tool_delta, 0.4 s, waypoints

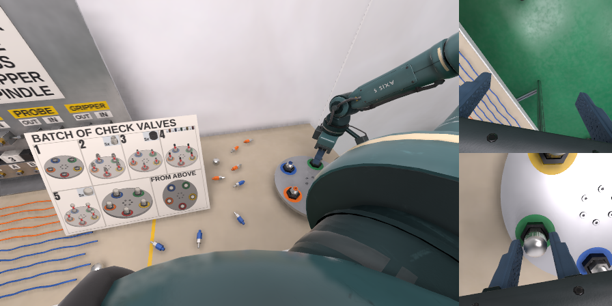R 320 453 436, 0 100 0, -60 0 -80, 35. L -467 266 -149, 0 100 0, -51 0 -86, 110. Base. Head -34 45. Camera 531, 0 70 71, 100 0 0

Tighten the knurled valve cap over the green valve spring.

R501499501500500475500 L500500500 B500500500
